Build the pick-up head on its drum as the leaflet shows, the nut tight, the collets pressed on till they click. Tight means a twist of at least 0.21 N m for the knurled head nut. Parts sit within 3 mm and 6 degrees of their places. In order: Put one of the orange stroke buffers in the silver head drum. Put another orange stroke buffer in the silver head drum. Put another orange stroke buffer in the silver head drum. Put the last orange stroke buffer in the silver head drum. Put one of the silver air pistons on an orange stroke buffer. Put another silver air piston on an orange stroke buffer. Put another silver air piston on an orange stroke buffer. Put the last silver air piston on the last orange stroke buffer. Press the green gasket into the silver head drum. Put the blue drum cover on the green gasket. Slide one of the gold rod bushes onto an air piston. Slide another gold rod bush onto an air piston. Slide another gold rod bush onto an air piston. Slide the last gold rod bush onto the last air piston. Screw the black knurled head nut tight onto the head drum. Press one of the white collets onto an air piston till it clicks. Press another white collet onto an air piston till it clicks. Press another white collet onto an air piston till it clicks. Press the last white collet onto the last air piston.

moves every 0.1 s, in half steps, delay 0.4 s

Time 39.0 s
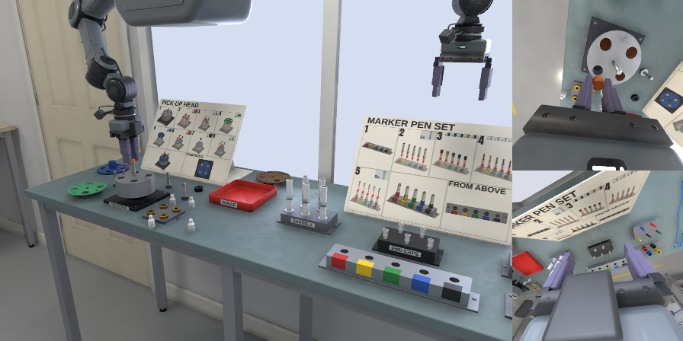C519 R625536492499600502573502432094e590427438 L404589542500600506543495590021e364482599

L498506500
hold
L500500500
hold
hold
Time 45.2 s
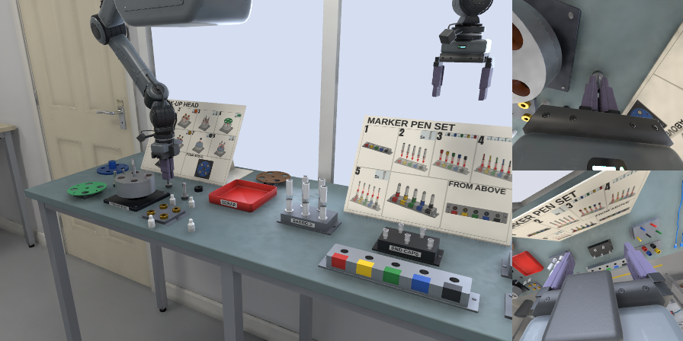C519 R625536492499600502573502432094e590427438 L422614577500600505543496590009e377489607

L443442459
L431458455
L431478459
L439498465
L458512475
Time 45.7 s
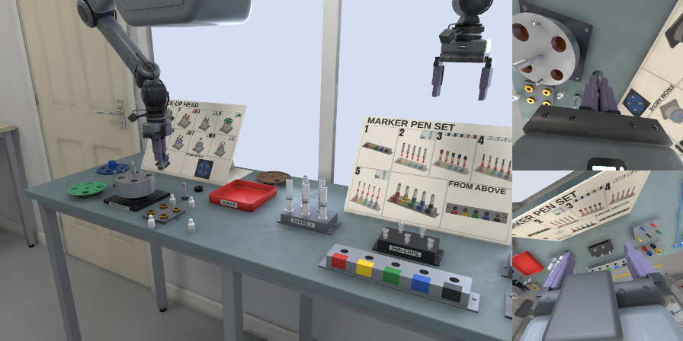C519 R625536492499600502573502432094e590427438 L416595573499600505543495590009e368474606

L477520486
L490520493
L498512500
hold
hold
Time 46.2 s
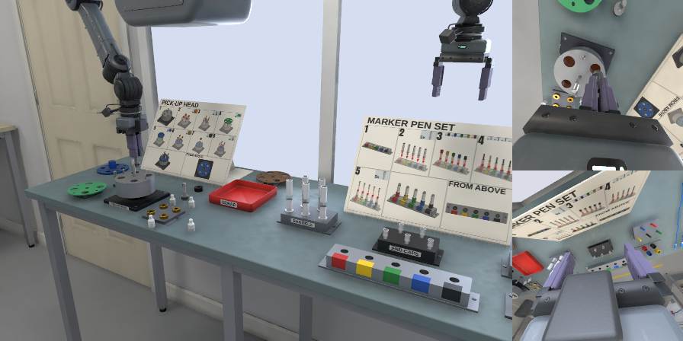C519 R625536492499600502573502432094e590427438 L400590563500600505543495590009e361465602

hold
L500512500
L500522500500502500500
L500526500
L500524500
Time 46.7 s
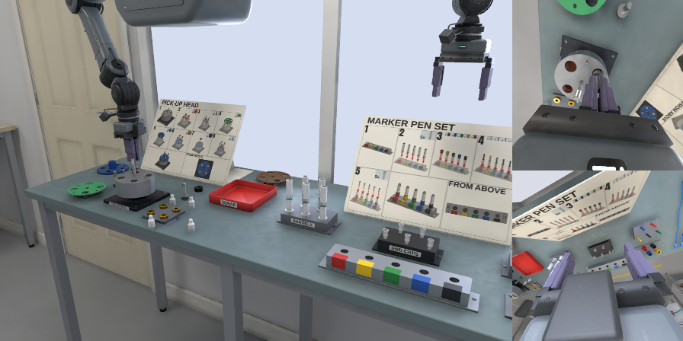C519 R625536492499600502573502432094e590427438 L399593563500600505543496590009e362467602

L500514500
L500504498
hold
hold
L500500500500500500517
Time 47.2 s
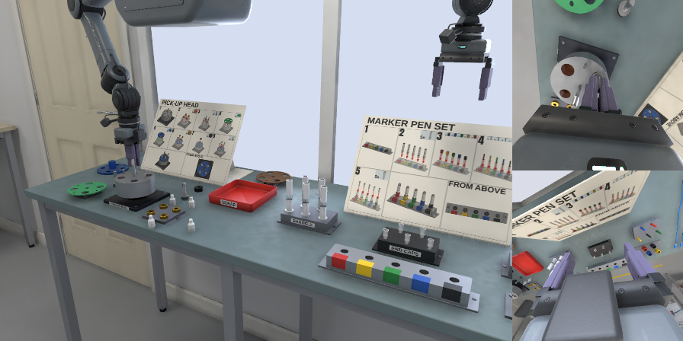C519 R625536492499600502573502432094e590427438 L399598563500600505544495590009e363472602

hold
hold
hold
hold
hold
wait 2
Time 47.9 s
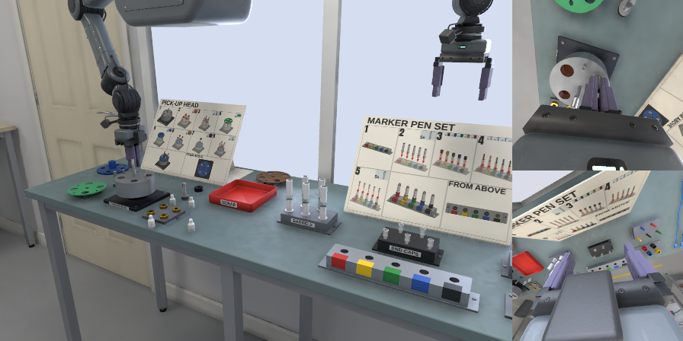C519 R625536492499600502573502432094e590427438 L399599563500600505544495590013e363472602

L498486500
L498462502
L500442502
L500436502
L514452497
L537482489500502500500
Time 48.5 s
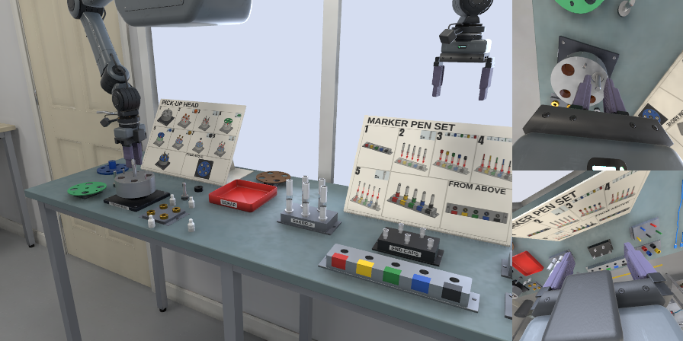C519 R625536492499600502573502432094e590427438 L399596563500600505544495590026e363471602

L562510479500504498500
L580530474500504498500
L588542473500506500500e555604518
L592548473500506502500
L590548475500506500500
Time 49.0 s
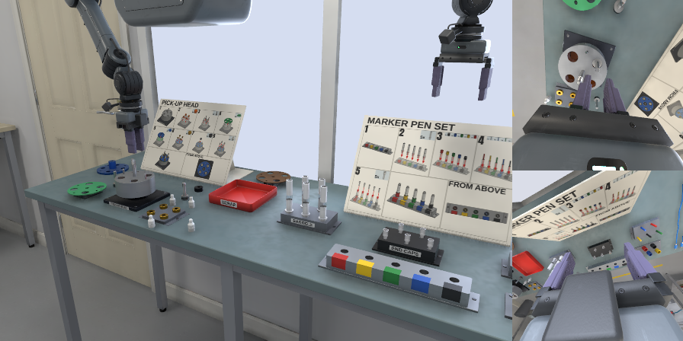C519 R625536492499600502573502432094e590427438 L404586561500600505545495589026e361462602

L582546472500506500500
L570542475
L558538480500504500500
L539532485
L523524492498502502500
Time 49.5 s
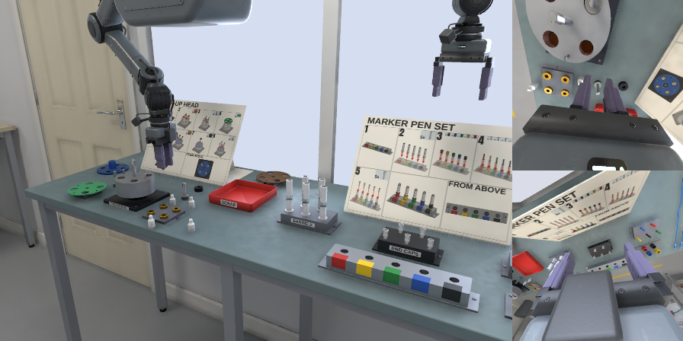C519 R625536492499600502573502432094e590427438 L428598554501600505550495587026e375489606

L510514497
L502506500500500500500
hold
hold
hold
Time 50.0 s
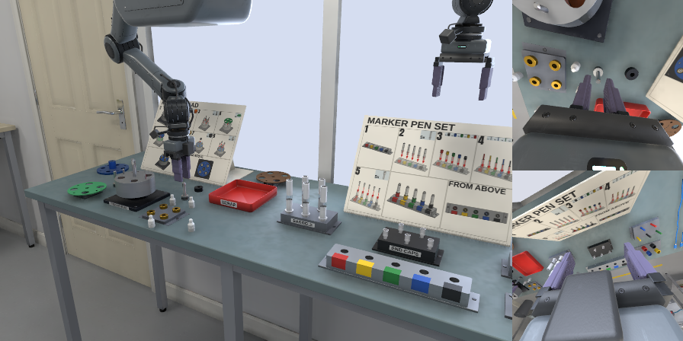C519 R625536492499600502573502432094e590427438 L440606550500600505552496585026e388505603

L504508498
L506516498
L504526498
L500532500
L500528500
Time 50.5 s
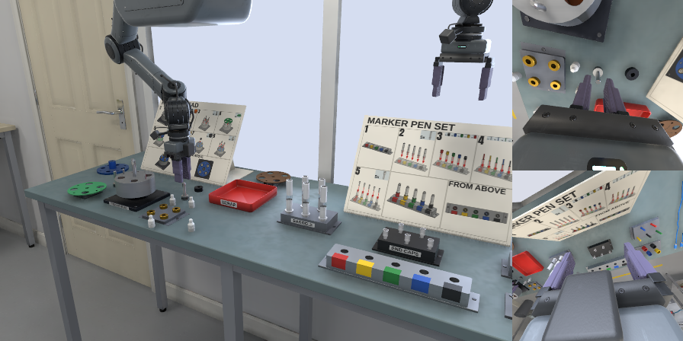C519 R625536492499600502573502432094e590427438 L440607550500600505552496585026e389505603

L502518500
L500508500
hold
hold
hold
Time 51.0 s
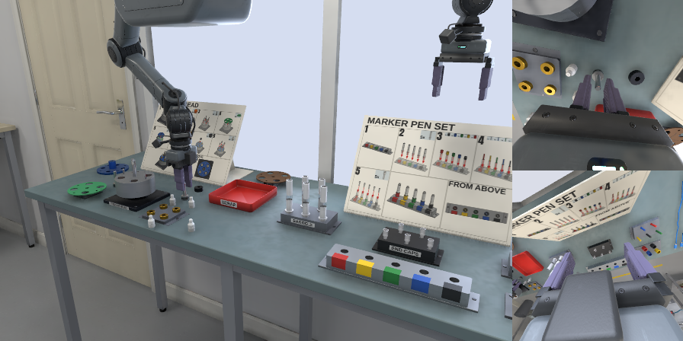C519 R625536492499600502573502432094e590427438 L441614550500600505552496585026e391508601

L500500500500500500474
hold
hold
hold
hold
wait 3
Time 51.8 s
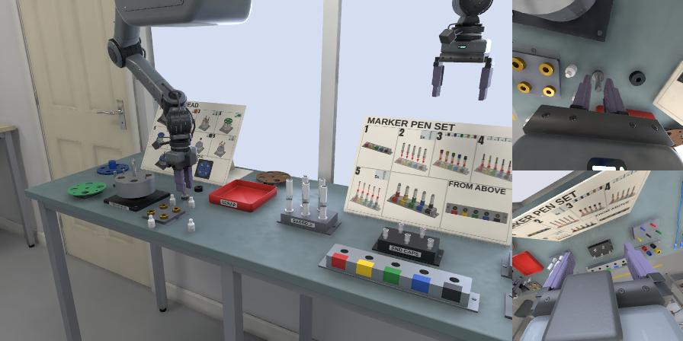C519 R625536492499600502573502432094e590427438 L441614550500600505552496585020e391509601

L500496500
L502478500
L500454500500502500500e493482511
L488434499500504500500e483470517
L474424502500506500500e467458517
L451428506500506500500e451442516
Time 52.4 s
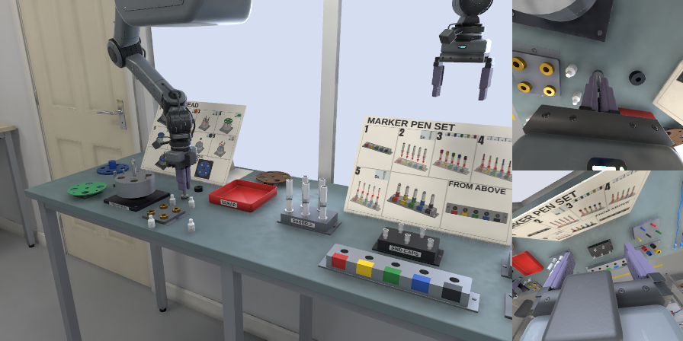C519 R625536492499600502573502432094e590427438 L441614550500600505552496585009e391508601

L433442515500506500500
L419460516500506500500
L417474514500506500500
L423488512500506500500
L435500513
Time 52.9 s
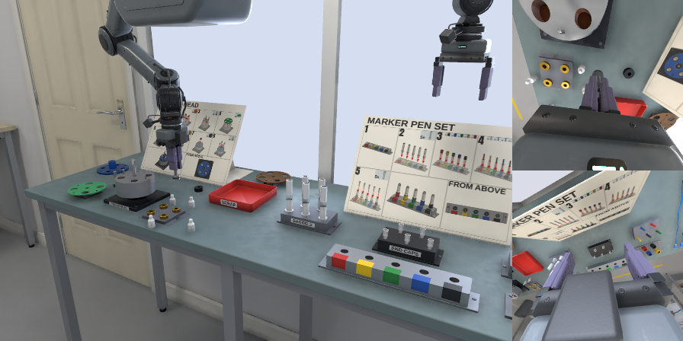C519 R625536492499600502573502432094e590427438 L433596551501600505556495583009e383498605

L457508511500504498500
L477512506
L492512501
L498506500
L498502500
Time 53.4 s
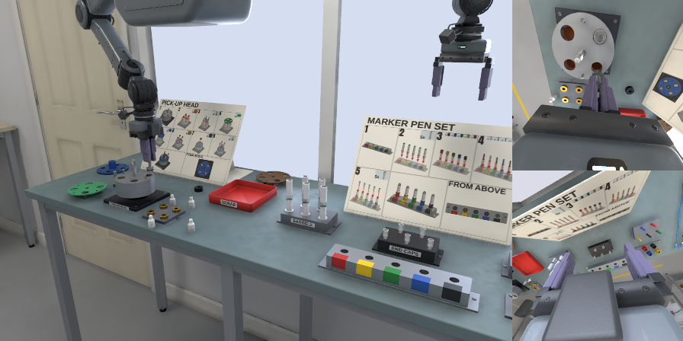C519 R625536492499600502573502432094e590427438 L413591554501600505559496580009e368479604

hold
L500500500
hold
hold
L502502500502500502500
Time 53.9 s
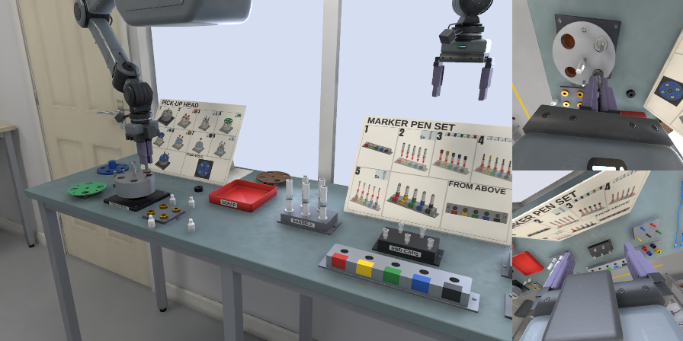C519 R625536492499600502573502432094e590427438 L411593555501600505560495580009e367478604

L504504498
L504510498
L500516502
L500520502
L502520500
L502514500
L500504500
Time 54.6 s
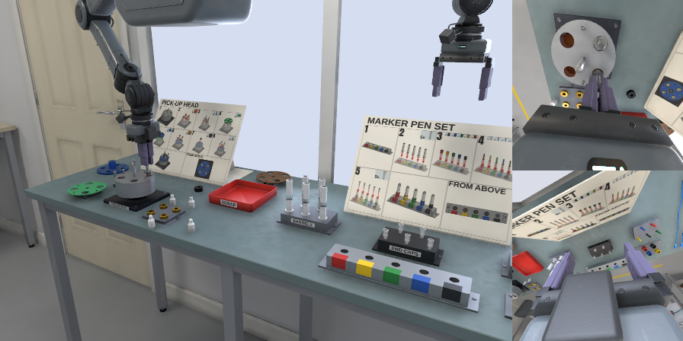C519 R625536492499600502573502432094e590427438 L412595555500600506560495580009e368480604

hold
hold
L500502500500500500517
hold
hold
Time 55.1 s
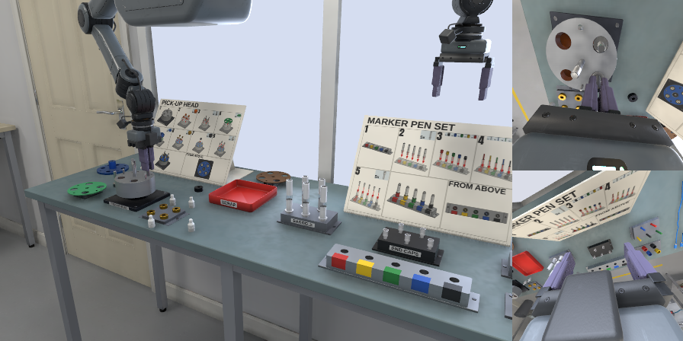C519 R625536492499600502573502432094e590427438 L412598555500600505560495580009e369483604

hold
hold
L500500500
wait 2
L500484500
L500458500
L498440502
L498436502
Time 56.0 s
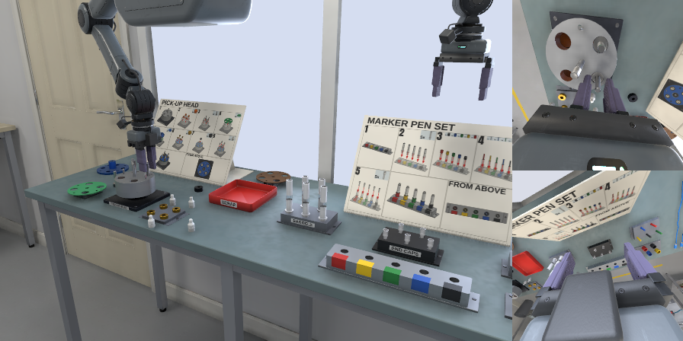C519 R625536492499600502573502432094e590427438 L412599555500600505560495580026e369483604

L485452513
L463480531
L440506546
L424526554
L419536562
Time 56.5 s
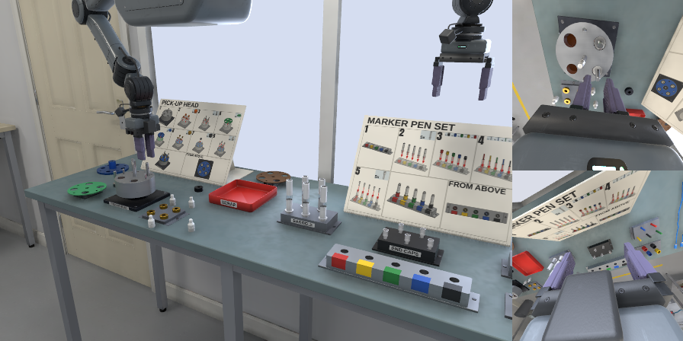C519 R625536492499600502573502432094e590427438 L412587555500600505560495580026e365474603

L421538564
L425542562
L427546559
L436548551
L449546540
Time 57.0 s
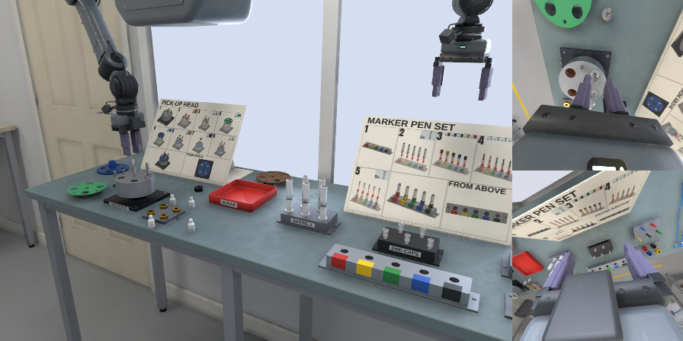C519 R625536492499600502573502432094e590427438 L395589567500600505560495580026e360460602

L466538525
L481530511500500500500
L492520501
hold
hold
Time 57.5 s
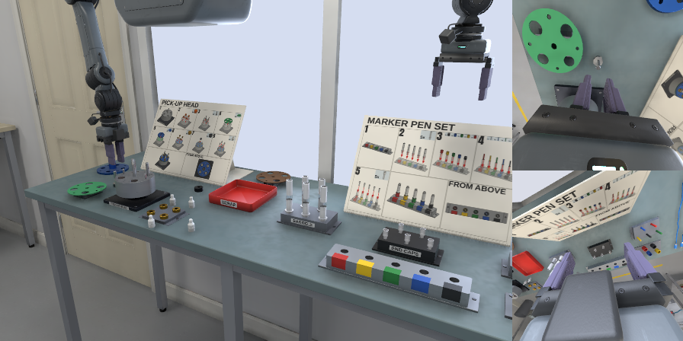C519 R625536492499600502573502432094e590427438 L377602582501600505560495580026e360461602

L500500502
hold
L500504502
L500512502
L500524500
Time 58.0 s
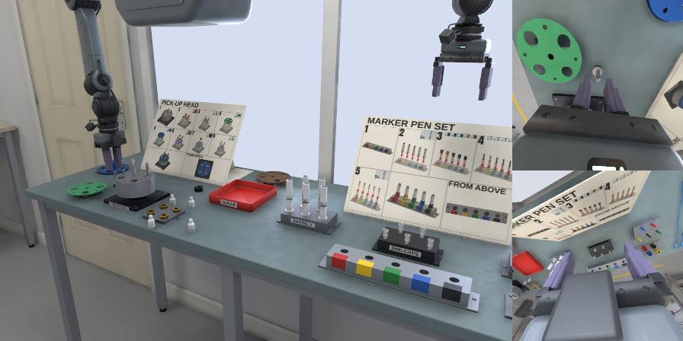C519 R625536492499600502573502432094e590427438 L374606583501600505560495580026e361465602

L502532500
L500530500
L500524500
L500514500
hold
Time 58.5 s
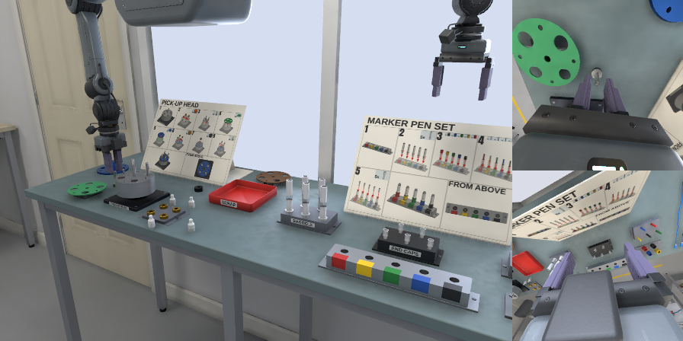C519 R625536492499600502573502432094e590427438 L374610584501600505560495580026e362468602

L500500500
hold
hold
L500500500500500500474
hold
hold
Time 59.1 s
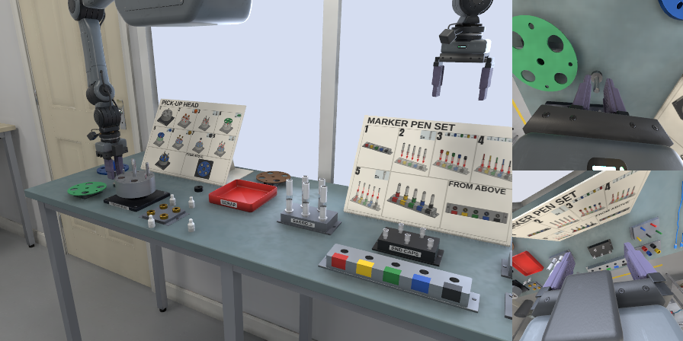C519 R625536492499600502573502432094e590427438 L374615584501600505560495580026e363473602

hold
hold
hold
L500488498
L500464494
L505440486
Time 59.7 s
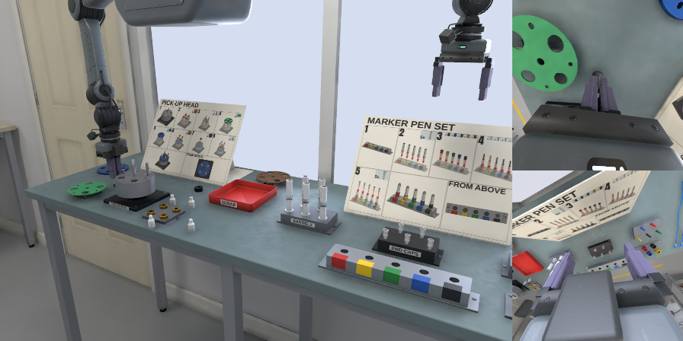C519 R625536492499600502573502432094e590427438 L374615584501600505560495580009e363473602

L512424471
L520422455
L526428444
L531438438
L533448434
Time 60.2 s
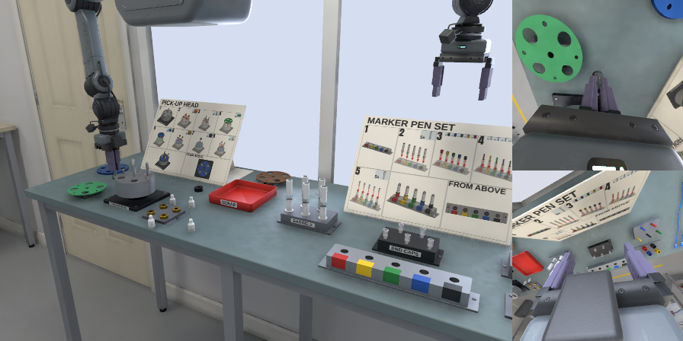C519 R625536492499600502573502432094e590427438 L375605581500600506560495580009e361466602

L536462427
L538476423
L538498427
L529522442
L519534463e516568503
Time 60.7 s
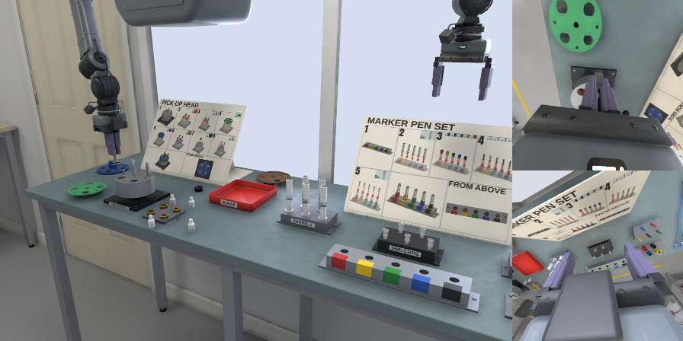C519 R625536492499600502573502432094e590427438 L383587565500600506560495580009e359455600

L507530485
L504522498
L498512498
L500506500
hold
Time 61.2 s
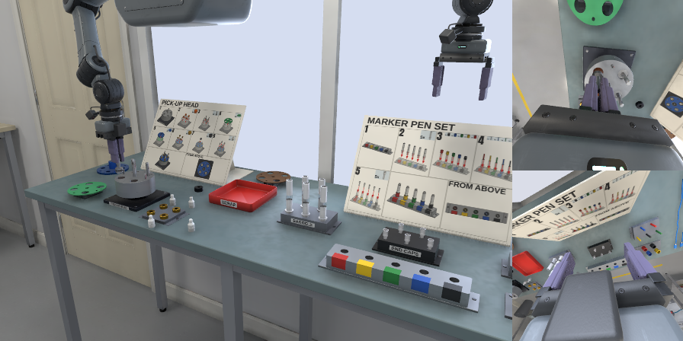C519 R625536492499600502573502432094e590427438 L391591550501600505560495580009e361469600

hold
hold
L500502502498500500500
L498504504
L498510504
L500516500
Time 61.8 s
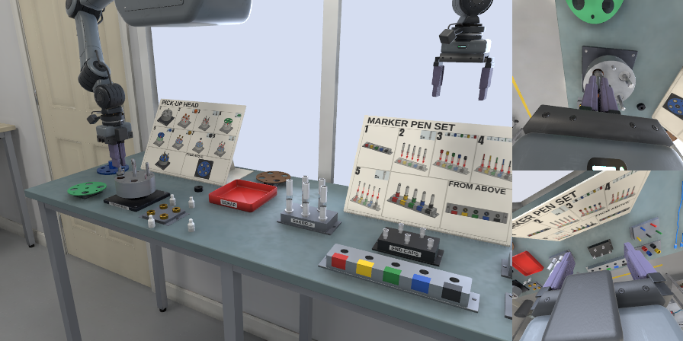C519 R625536492499600502573502432094e590427438 L391593550501600505560495580009e362473601

L502520498
L500522500
L498514500
L500504500
hold
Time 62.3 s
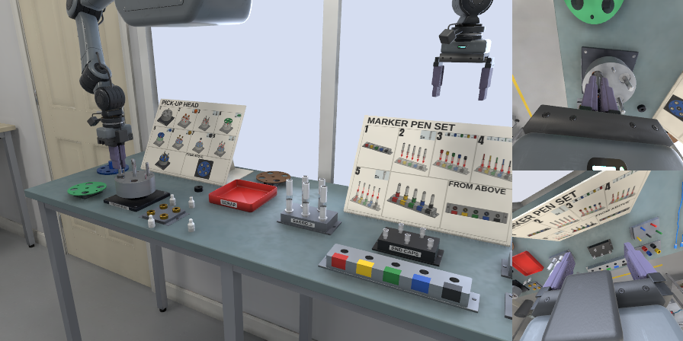C519 R625536492499600502573502432094e590427438 L391596550501600504560496580009e362474601

hold
L500500500500500500517
hold
hold
hold
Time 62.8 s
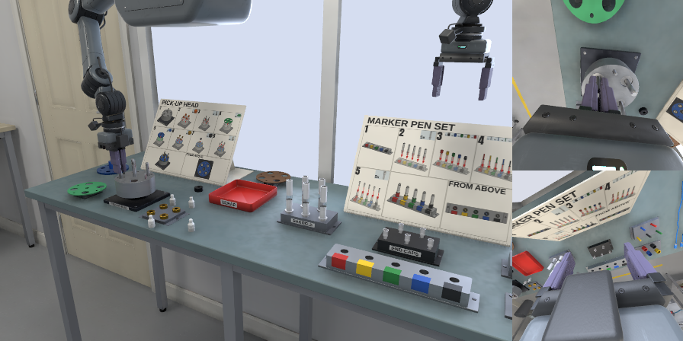C519 R625536492499600502573502432094e590427438 L391599550501600504560496580009e363477601

hold
hold
L500486500
L498458500
L496438502
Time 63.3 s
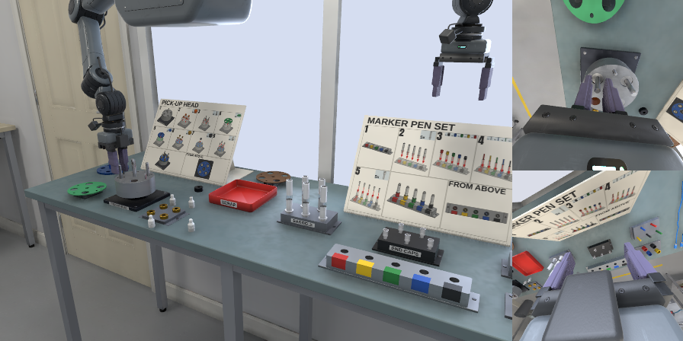C519 R625536492499600502573502432094e590427438 L391599550501600504560496580026e363477601

L500432504500498498500
L500446522500494496500
L494468554500486494500
L484488579499480492500
L471500592499478490500
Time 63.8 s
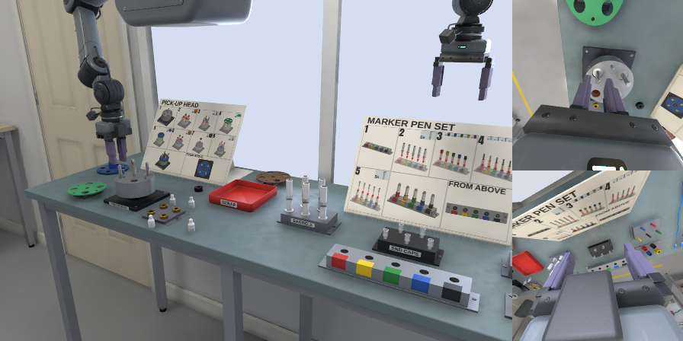C519 R625536492499600502573502432094e590427438 L391589551501600504560496580026e361470601

L459506593499478490500
L451508590499478490500
L447510590499478490500
L441514588499478490500
L437514585499480492500
